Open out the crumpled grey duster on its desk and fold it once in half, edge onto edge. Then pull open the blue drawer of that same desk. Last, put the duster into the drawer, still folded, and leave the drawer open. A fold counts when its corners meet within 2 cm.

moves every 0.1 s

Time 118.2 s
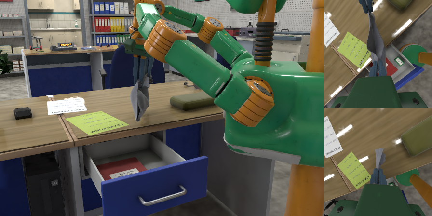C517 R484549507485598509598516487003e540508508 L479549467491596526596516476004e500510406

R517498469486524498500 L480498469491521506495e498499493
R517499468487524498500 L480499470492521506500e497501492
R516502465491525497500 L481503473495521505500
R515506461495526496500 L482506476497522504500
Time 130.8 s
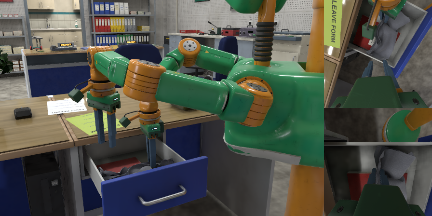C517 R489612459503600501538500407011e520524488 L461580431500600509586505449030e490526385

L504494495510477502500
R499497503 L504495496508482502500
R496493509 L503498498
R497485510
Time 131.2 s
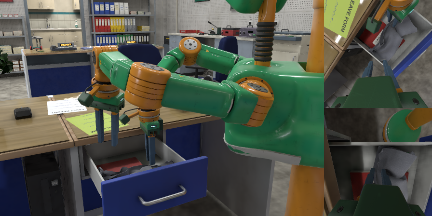C517 R488609461503600501537500407020e520523489 L462579430494598517594511468030e492527376

R500474504 L501501501500500499500
R507468495500499500500 L502500500
R516468489500498499503
R525472485501496499508
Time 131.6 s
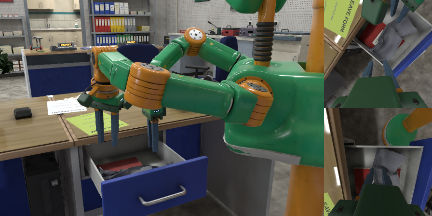C517 R492597459503600502539500408028e524516490 L462579430495598518594510468030e492527376

R534476481500493499500
R530483484500494499500
R517493492
R506499498500499498500
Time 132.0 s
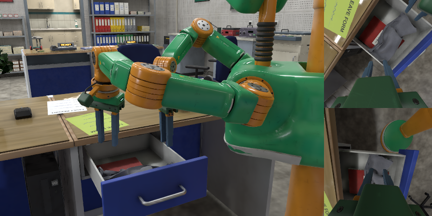C517 R501591454503600502545501411028e528509489 L462579430495598518594510468030e492527376

hold
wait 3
R502500500
R502500500
hold
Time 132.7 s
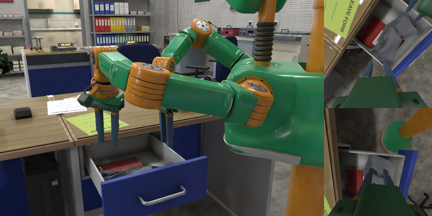C517 R501591454504600502545500411028e528509489 L462579430495598518594510468030e492527376

hold
R507502506 L499506505498483497500e498496511
R513504513 L497512510496466494500
R515505516 L497514512496459494500
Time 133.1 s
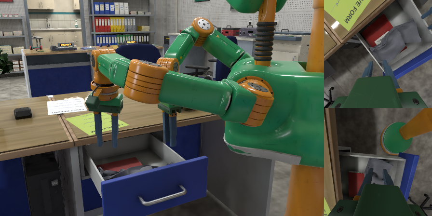C517 R505592457504600502545500411028e529508492 L461582432496599512600504499030e491526380

R514505516500500499510 L496515512497458495507
R514506514502500497500 L494515511501459498500
R514508513503500495516 L492516511506460503518
R513509512503500494500 L490517511511461509500e501502490
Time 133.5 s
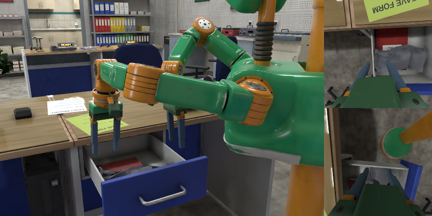C517 R510595463508600504546500411054e531508496 L457589437489599511583503556049e490528386

R512510511504500493515 L488518512514462513511
R512511511504500493500 L488517512515463514500
R511510510504500493500 L489516512514466513500
R507506506 L494510508509479508500
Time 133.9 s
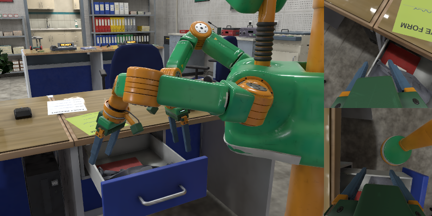C517 R515599467518598509545500411069e529511496 L452597442463592517544501590060e490529383

L498503504504492503500
hold
hold
hold
hold
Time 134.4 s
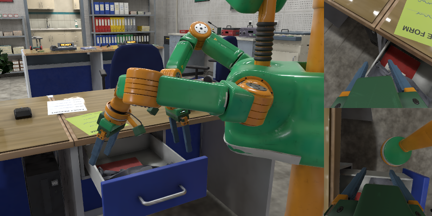C517 R515599467518598509546500411069e529511496 L452597442462591517542500591060e489530384

R500500501
hold
hold
hold
R492499490498500504460 L498495497
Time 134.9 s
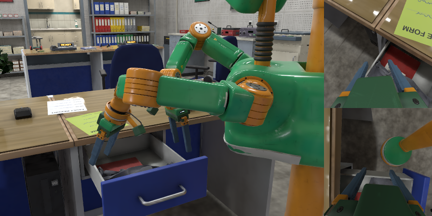C517 R515599467518598509546500411069e529511496 L452597442462591517542500591060e489530384

R483499481496500508460 L494491494
R480501477496500509460 L491488492
R481505478496500507460 L491488492
R483510480497500504476 L490488493
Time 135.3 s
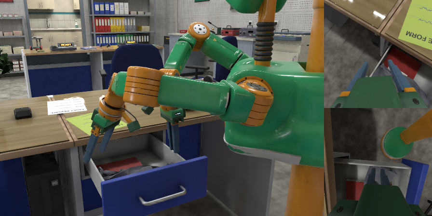C517 R508600460509599505545501411014e526512492 L449593440462591517542500591060e490529382

R486514483 L491489493
R490516488 L493492494
R495518494 L495494496
R498518498 L497495498
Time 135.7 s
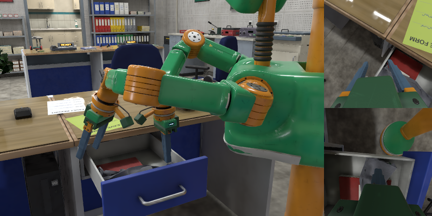C517 R502607453507600503546500411000e522518487 L445589437462591518542500591060e490528381

R500517500 L499496499
R501511500500500501500
hold
hold
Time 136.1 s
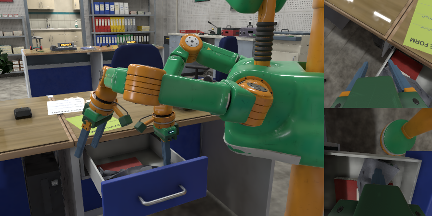C517 R502612453507600504546500411000e521521485 L444588437462591517542500591060e490528380

hold
hold
R501504500
R501507500
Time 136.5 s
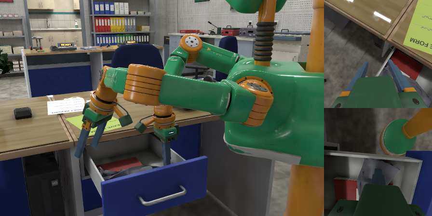C517 R502612453506600503546500411000e521521485 L444588437462591517542500591060e490528380

R501505500
hold
L500500500
hold
R501502501
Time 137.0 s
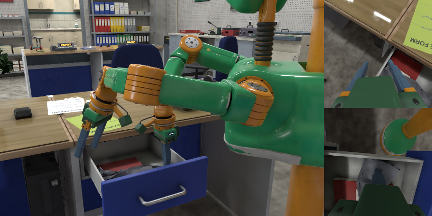C517 R502613453506600503546500411000e520521485 L444588437462591517542500591060e490528381

R502502502
R504501504
R505501505
R505501505
